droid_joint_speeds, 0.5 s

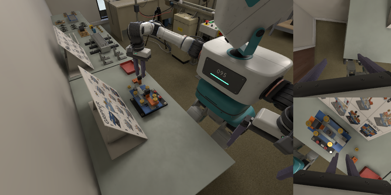R joints 117 68 -91 109 108 -109 15, 388 -339 140, 0 -1 -100, 49 -87 0, 30. L joints 136 62 -100 112 -58 110 -113, 346 293 207, 0 0 -100, 23 -97 0, 128. Torso joints 264. Base. Camera 684 266 651, -32 -60 -73, -85 52 -5

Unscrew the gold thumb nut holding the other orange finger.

[0.20, -0.57, -0.13, -0.08, 0.26, 0.18, 2.27, 0.77, 0.00, 0.00, 0.00, 0.00, 0.00, 0.00, 0.00, 0.00, 0.001, 0.000, 0.000, 0.000]
